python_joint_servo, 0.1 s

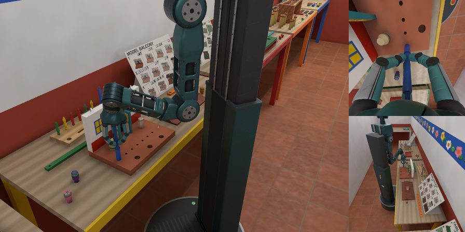R joints 1 -7 125 -44 -111 -108, 319 -74 121, 0 0 -100, 2 100 0, 8, tips 0 -11 153, 11 6 152, -11 6 153. Torso joints 730. Base. Camera 424 821 774, -30 -79 -53, -94 35 0
arm.servo_j([0.015, -0.125, 2.180, -0.760, -1.936, -1.892])
arm.gripper.move(0.008)
arm.move_thumb(0.000, -0.011, 0.153)
arm.move_index(0.011, 0.006, 0.152)
arm.move_middle(-0.011, 0.006, 0.153)
torso.move(0.730)
base.move(0.000, 0.000, 0.000)

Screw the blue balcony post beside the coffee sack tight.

arm.servo_j([0.016, -0.124, 2.180, -0.759, -1.936, -1.897])
arm.gripper.move(0.011)
arm.move_thumb(0.000, -0.014, 0.153)
arm.move_index(0.013, 0.008, 0.152)
arm.move_middle(-0.013, 0.008, 0.153)
